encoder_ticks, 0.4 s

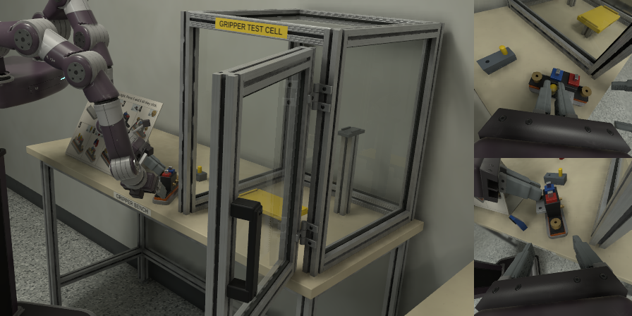R joints 8 84 20 61 75 54 19, 482 -72 62, 7 78 -62, 100 -9 0, 76. L joints -28 43 89 42 -145 46 -5, 470 77 82, 78 5 -63, 7 -100 0, 14. Torso joints 901. Base. Camera 964 -1600 711, -13 94 -32, 99 16 4
2140,2999,2274,2741,2903,2667,2269,76,1734,2539,3060,2523,393,2571,1996,14,901,0,0,2048

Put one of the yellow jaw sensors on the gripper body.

2140,3003,2269,2737,2899,2668,2277,76,1738,2574,3035,2516,386,2568,1998,0,900,0,0,2048
